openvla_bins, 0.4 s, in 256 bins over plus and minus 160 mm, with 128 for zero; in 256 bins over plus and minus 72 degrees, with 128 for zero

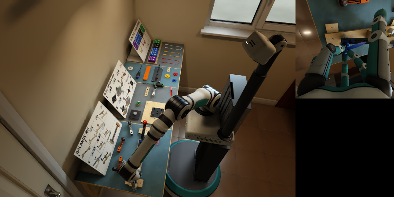R -86 459 1243, 6 37 93, 91 -40 10, 9, tips 0 -12 146, 99 -32 141, 8 11 146, -8 11 146, -89 -29 145. Base. Camera 1378, 1 -65 -76

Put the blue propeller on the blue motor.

129 128 134 129 128 128 0 128 128 128 128 128 128 128 128 128 128 128 128 128 128 128 128 128 128
